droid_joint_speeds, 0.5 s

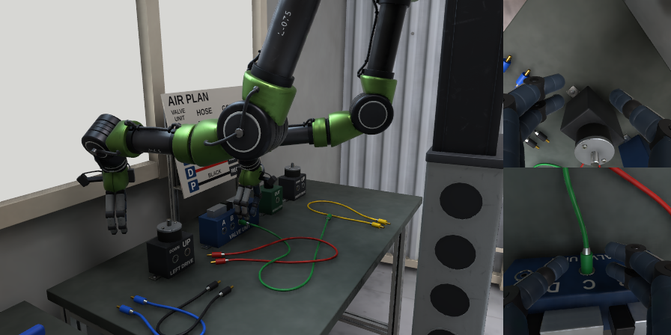R joints -22 1 83 -34 -94 -67, 450 -127 79, 6 9 -99, -3 100 9, 37, tips 0 -28 146, 12 26 147, -12 26 147. L joints 7 14 76 35 -69 116, 599 221 144, 1 0 -100, 64 -77 1, 45, tips 0 32 146, 12 -30 147, -12 -30 147. Torso joints 816. Base. Camera -152 847 516, 50 -83 -25, -86 -51 -2

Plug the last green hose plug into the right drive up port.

[0.26, -0.49, 0.50, 0.10, -0.18, 0.80, 0.64, 0.000, 0.000, 0.000, 0.000, 0.000, 0.000, 0.000, 0.000, 0.000, 0.00, 0.01, -0.02, 0.00, 0.01, 0.00, 0.64, 0.000, 0.000, 0.000, 0.000, 0.000, 0.000, 0.000, 0.000, 0.000, 0.000, 0.000, 0.000, 0.000]
